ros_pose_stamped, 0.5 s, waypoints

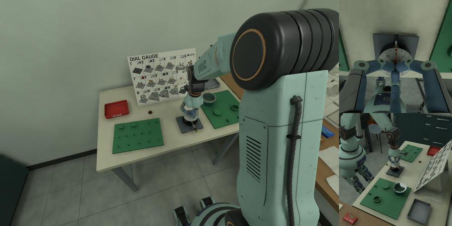R 458 -59 86, 0 0 -100, -46 -89 0, 4, tips 0 -11 132, 8 5 132, -9 5 132. Base. Head -17 50. Camera 47 187 649, 62 -19 -77, -29 -96 0
pose: {position: {x: 0.4578, y: -0.0588, z: 0.0862}, orientation: {x: 0.971, y: -0.237, z: -0.001, w: 0.001}}
gripper: {position: 0.0044}
thumb: {thumb_x: 0.0000, thumb_y: -0.0107, thumb_z: 0.1318}
index: {index_x: 0.0083, index_y: 0.0050, index_z: 0.1321}
middle: {middle_x: -0.0090, middle_y: 0.0048, middle_z: 0.1319}
base: {forward: 0.0000, left: 0.0000, turn_left: 0.000}
head: {pan: -0.297, tilt: 0.871}

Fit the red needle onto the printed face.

pose: {position: {x: 0.4580, y: -0.0589, z: 0.0823}, orientation: {x: 0.971, y: -0.237, z: 0.000, w: 0.001}}
gripper: {position: 0.0000}
thumb: {thumb_x: 0.0000, thumb_y: -0.0077, thumb_z: 0.1298}
index: {index_x: 0.0063, index_y: 0.0030, index_z: 0.1300}
middle: {middle_x: -0.0060, middle_y: 0.0018, middle_z: 0.1298}
base: {forward: -0.0001, left: 0.0000, turn_left: 0.000}
